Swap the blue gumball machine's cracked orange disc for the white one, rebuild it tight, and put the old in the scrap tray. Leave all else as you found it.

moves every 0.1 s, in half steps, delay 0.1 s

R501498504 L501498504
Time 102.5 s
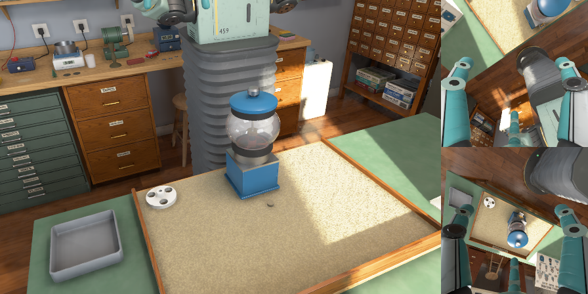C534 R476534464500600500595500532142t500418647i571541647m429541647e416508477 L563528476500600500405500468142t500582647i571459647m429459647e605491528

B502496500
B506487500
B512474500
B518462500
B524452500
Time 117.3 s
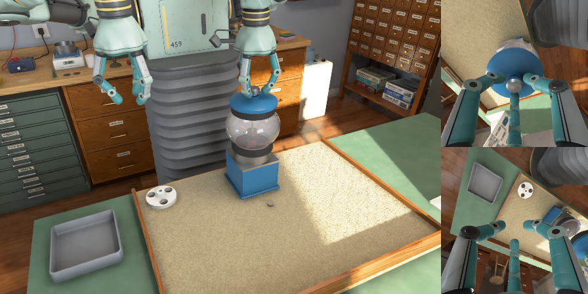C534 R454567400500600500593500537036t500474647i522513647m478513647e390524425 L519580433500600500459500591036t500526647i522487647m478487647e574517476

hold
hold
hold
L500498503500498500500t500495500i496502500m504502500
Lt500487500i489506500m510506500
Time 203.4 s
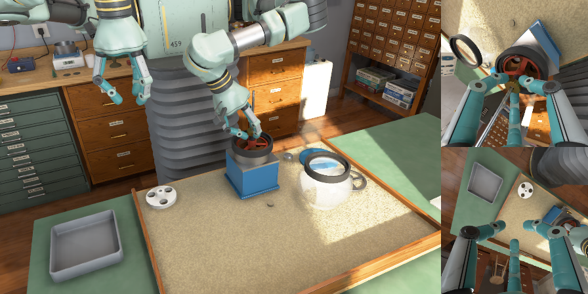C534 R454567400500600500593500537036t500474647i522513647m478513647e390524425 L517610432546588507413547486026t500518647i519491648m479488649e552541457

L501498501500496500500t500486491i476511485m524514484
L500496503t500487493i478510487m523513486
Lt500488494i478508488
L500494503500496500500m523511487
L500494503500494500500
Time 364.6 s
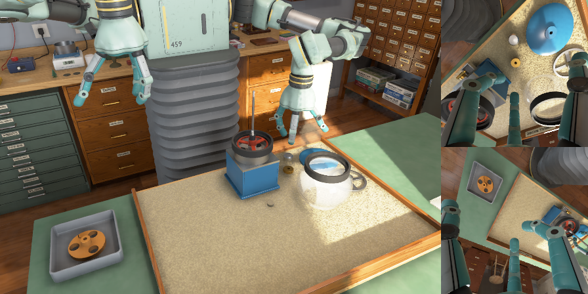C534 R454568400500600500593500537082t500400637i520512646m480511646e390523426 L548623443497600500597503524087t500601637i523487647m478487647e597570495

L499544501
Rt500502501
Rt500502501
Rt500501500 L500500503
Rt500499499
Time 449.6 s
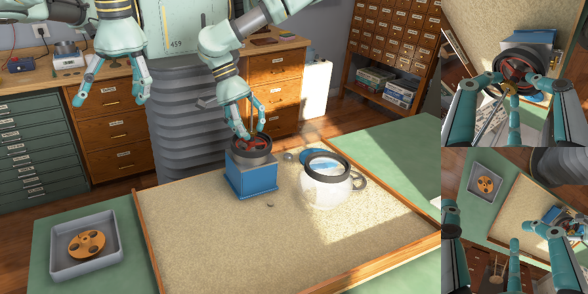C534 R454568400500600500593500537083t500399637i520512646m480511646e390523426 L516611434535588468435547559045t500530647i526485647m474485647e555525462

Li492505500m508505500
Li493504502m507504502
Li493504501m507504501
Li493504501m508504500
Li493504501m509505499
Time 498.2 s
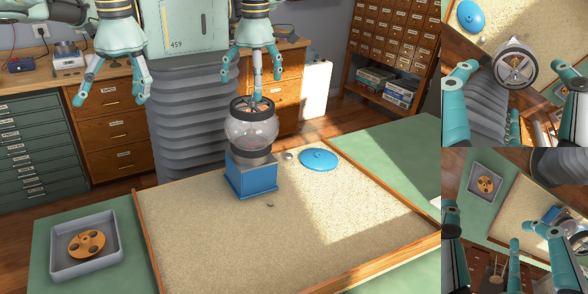C534 R454568400500600500593500537083t500399637i520512646m480511646e390523426 L518575432500600500503500400133t500575647i564463647m436463647e573515477

hold
hold
hold
L515496510500502500500t500492500i493504500m507504500
L532496519t500488500i490506500m510506500
L560496531500506500500t500489500i490506500m510506500
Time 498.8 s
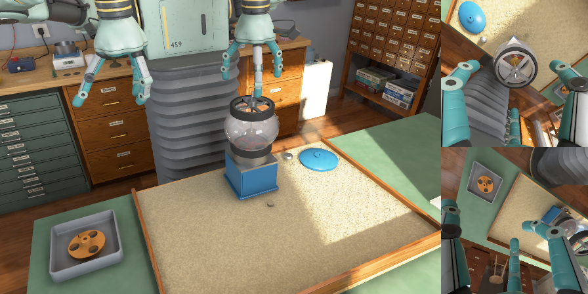C534 R454568400500600500593500537083t500399637i520512646m480511646e390524426 L519574432500600500503500400125t500570647i561465647m439465647e573513477

L584496541500508500500t500493500i490506500m510506500
L605496548500510500500t500496500i490506500m510506500
L618494556500510500500t500496500i490506500m510506500
L625496560500510500500t500494500i489506500m510506500
L628498563500512500500t500492500i489506498m510506498
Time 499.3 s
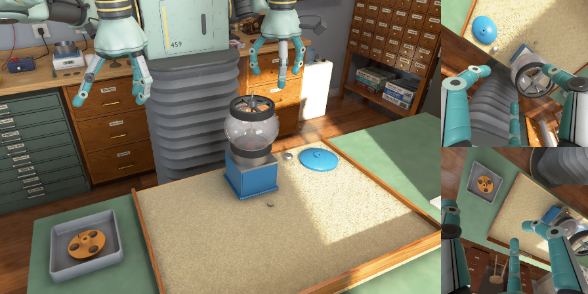C534 R454568400500600500593500537083t500399637i520512646m480511646e390524426 L536574440500600500497500400094t500559647i546474647m454474647e584514488

L628504563500512500500t500491500i489506494m510506494
L625516563500510500500t500491499i489506489m510506490
L615540556t500492500i489506488m511506488
L602568548501504499500t500488494i491505492m510506492
L583596540501500499500t500488490i497502496m504502495e542556554
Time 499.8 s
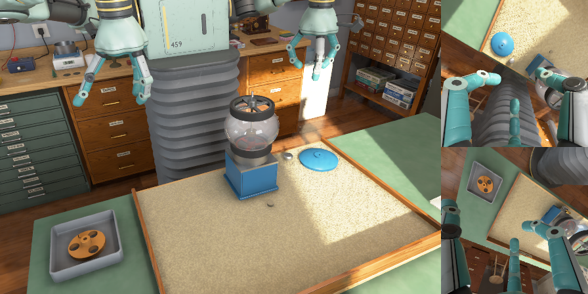C534 R454568400500600500593500537083t500399637i520512646m480511646e390524426 L560577451499600499491499400058t500546646i528484635m471484635e599518508

L566614531501498499500t500488488i498501499m503501499
L548626523500494500500t500489491i498501499m502501499
L534632520500494500500t500489498i491505496m509505496
L522636515500492500500t500504504i499501500m501501500
L515636510499490499500t500503501
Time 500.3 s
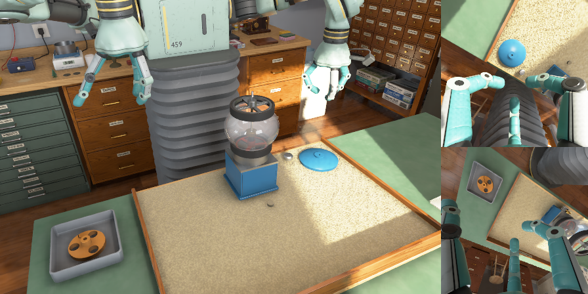C534 R454568400500600500593500537083t500399637i520512646m480511646e390524426 L572600456499600500493500400035t500527634i521488631m479488631e606530517

L508638506499490499500t500501497i503498502
L504636504499490499500
L500630503500490500500t500497498
L496620504500490500500t500498499e495560472
L497598503
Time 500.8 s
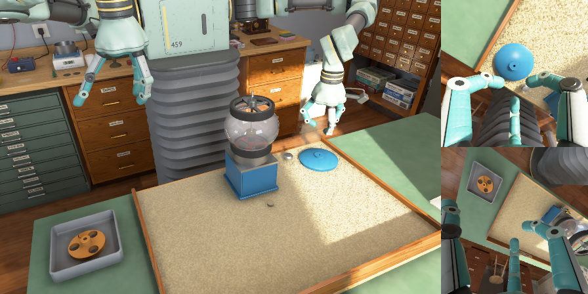C534 R454568400500600500593500537083t500399637i520512646m480511646e390524426 L574626457500600501499501400039t500529633i523487633m476486633e608544515

L499572504497494500500t500499500
L500544503
hold
hold
L499498501500500500500
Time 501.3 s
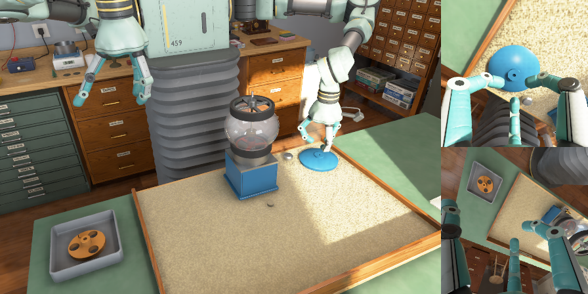C534 R454568400500600500593500537083t500399637i520512646m480511646e390523426 L574639457500600500503500400039t500527633i523487633m476486633e608551512

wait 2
L500512503
L503528503
L504548504
L504558504
L501556504
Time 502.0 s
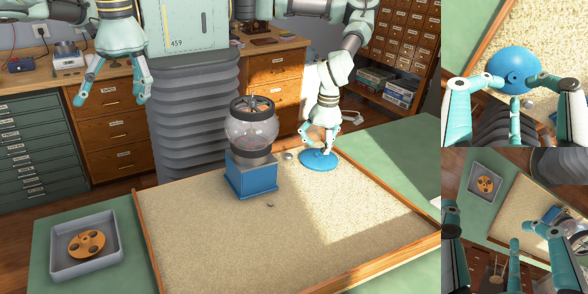C534 R454568400500600500593500537083t500399637i520512646m480511646e390523426 L574642457500600500503500400039t500527633i523487633m476486633e607553512

L499544504
L500526503
hold
hold
hold
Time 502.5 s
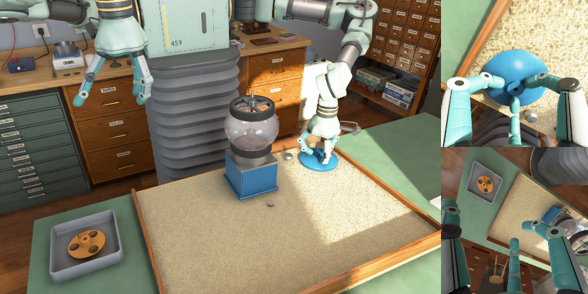C534 R454568400500600500593500537083t500399637i520512646m480511646e390523426 L574650457500600500503500400038t500527632i523486632m476486632e607557511

hold
Lt500496501i497502501m503502501
L499506501500498500500m504502501
Li496502501
Lt500497500i496502500m504502500
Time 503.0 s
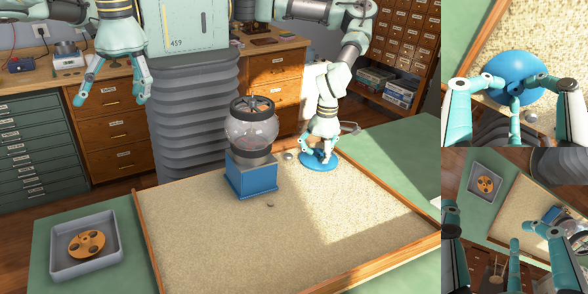C534 R454568400500600500593500537083t500399637i520512646m480511646e390523426 L574650457500600500503500400034t500524632i521487632m478487632e607557511

Li496502500m504503500
Lt500497501i497502501
Lt500497501i497502501m503502501
Li497502501m499500501
Lt500502501i501500501m499500501
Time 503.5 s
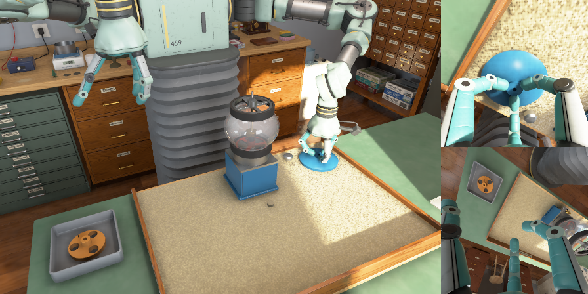C534 R454568400500600500593500537083t500399637i520512646m480511646e390523426 L574650457500600499504499400024t500520632i516490632m482489632e607558511

Lt500499499i496503498m504503498
Lt500495496i492505494m510506494
Lt500491495i488507492m513508492
L500504503t500492496m512507493
L500502503501502499500i489506493
L501496504
L501488504
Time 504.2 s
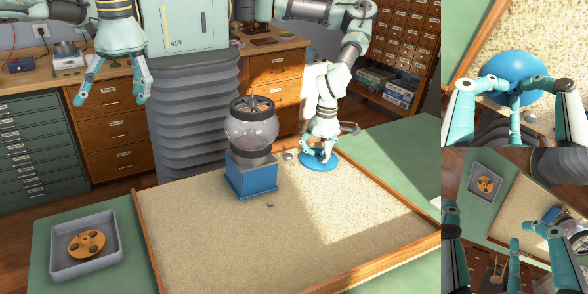C534 R454568400500600500593500537083t500399637i520512646m480511646e390523426 L574650457500600500503500400022t500519631i516491631m483490631e607558511

L500478503
L500466503
L500452500
L500444500
L500444500
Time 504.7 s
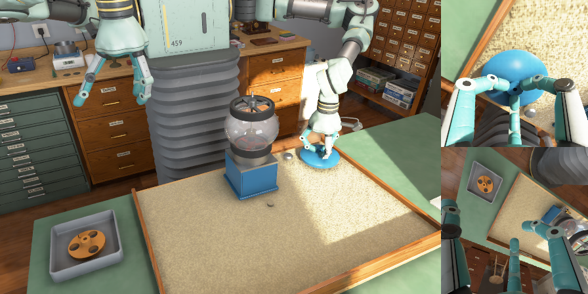C534 R454568400500600500593500537083t500399637i520512646m480511646e390523426 L575646457500600500503500400022t500520632i516491631m484490631e607556511

L497452500
hold
L499482501
hold
L499494501
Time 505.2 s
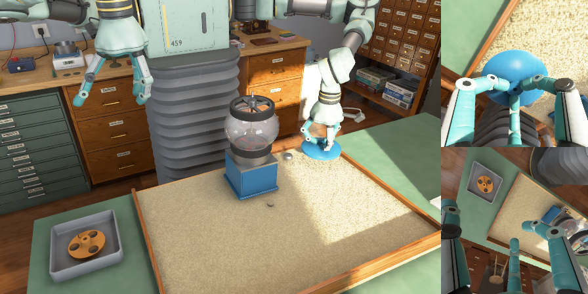C534 R454568400500600500593500537083t500399637i520512646m480511646e390523426 L575639457500600500503500400022t500520632i516491631m484490631e608552513

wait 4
L497496500
hold
L497496500
hold
hold
L497482503500498500500
L499464504500494500500
L499434504500490500500
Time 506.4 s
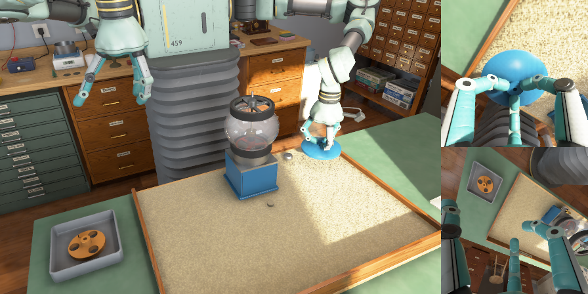C534 R454568400500600500593500537083t500399637i520512646m480511646e390523426 L574638457500600500503500400022t500520632i516491631m484490631e608551513

L499408504500486500500e501454510
L497384503500484500500e501442513
L496368501500482500500e500434514
L494356500500480500500
L493350498500478500500
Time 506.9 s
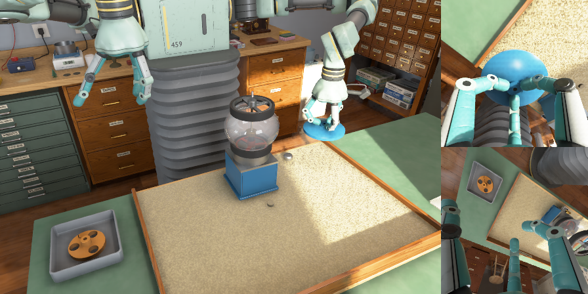C534 R454568400500600500593500537083t500399637i520512646m480511646e390524426 L574619457500600500513500401022t500520632i516491631m484491631e608543516

L490350498500476500500
L483352497501474501500
L473354492501472501500
L462360489501470501500
L444368482500466500500
